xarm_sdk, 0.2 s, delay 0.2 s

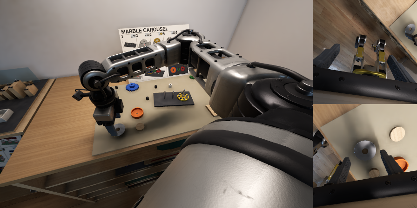R 382 -130 863, 0 -1 -100, 75 -66 0, 69. L 317 129 1114, 0 0 -100, 0 -100 0, 110. Base. Head -46 46. Camera 96 -58 1228, 49 -50 -72, -72 -70 0
right.set_servo_cartesian([382.3, -130.4, 863.3, 179.7, 0.3, 48.6])
right.set_gripper_position(536)
left.set_servo_cartesian([316.5, 128.6, 1114.0, 180.0, 0.0, 0.0])
left.set_gripper_position(850)
base.move(0.0, 0.0, 0.0)
head.move(-45.7, 45.7)

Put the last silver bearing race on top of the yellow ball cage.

right.set_servo_cartesian([383.4, -131.5, 830.4, 179.7, 0.3, 48.2])
left.set_servo_cartesian([316.6, 128.5, 1114.0, 180.0, 0.0, 0.0])
